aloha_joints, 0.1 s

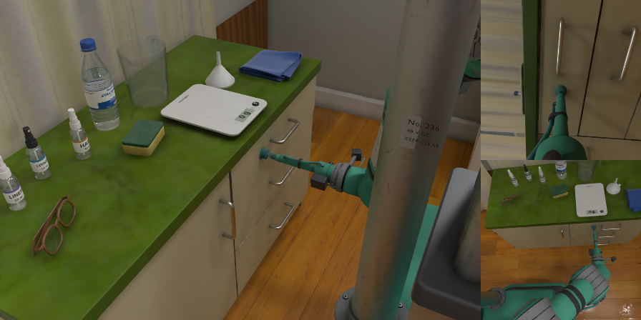R joints -37 58 58 52 96 99 -125, 420 578 41, 0 100 0, 25 0 -97, 40. Torso joints 310. Camera -424 122 757, 68 41 -61, 49 -87 -4
[-0.647, 1.012, 1.012, 0.900, 1.678, 1.730, -2.184, 1.00, 0.310]

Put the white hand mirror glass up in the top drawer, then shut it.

[-0.658, 1.018, 1.002, 0.893, 1.690, 1.720, -2.175, 1.00, 0.310]
